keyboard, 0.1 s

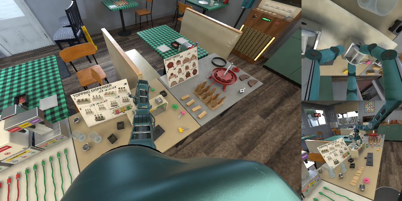R -36 761 483, 31 93 18, 80 -36 48, 36, tips 0 -26 152, 24 14 153, -23 13 152. Base. Head -25 55. Camera 923, 0 82 57, 100 0 0

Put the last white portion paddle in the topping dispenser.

> x11 thumb 0 -5 0 index 5 4 1 middle -5 3 1
